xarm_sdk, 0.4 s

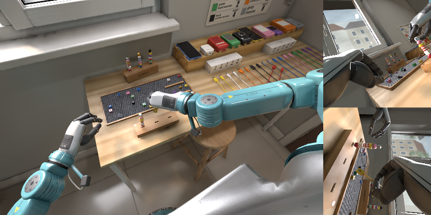R 498 -205 90, 76 -21 -62, 44 86 25, 0, tips 18 39 106, 20 51 108, 6 44 64. L 519 21 55, 50 -64 -59, -54 30 -79, 2, tips 15 -38 124, 21 -55 125, 4 -56 125. Base. Camera 166 -36 523, 52 -29 -80, -49 -87 0
right.set_servo_cartesian([498.3, -204.6, 90.0, 157.8, 48.3, 135.8])
right.set_gripper_position(0)
right.move_thumb(17.9, 38.8, 105.8)
right.move_index(19.6, 51.0, 107.7)
right.move_middle(6.1, 44.3, 64.2)
left.set_servo_cartesian([519.2, 21.5, 55.1, -126.8, -11.3, -133.9])
left.set_gripper_position(21)
left.move_thumb(14.8, -38.1, 124.2)
left.move_index(21.0, -55.3, 125.3)
left.move_middle(4.2, -55.6, 125.4)
base.move(0.0, 0.0, 0.0)

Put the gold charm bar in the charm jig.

right.set_servo_cartesian([473.7, -189.2, 89.5, 162.9, 55.7, 150.4])
right.move_thumb(18.0, 41.5, 104.7)
right.move_index(20.0, 48.5, 106.1)
right.move_middle(6.1, 44.3, 64.1)
left.set_servo_cartesian([519.3, 21.5, 55.0, -126.8, -11.3, -133.9])
left.move_thumb(14.6, -38.5, 124.3)
left.move_index(21.0, -55.5, 125.4)
left.move_middle(4.3, -55.9, 124.9)
base.move(0.1, -0.2, 0.0)
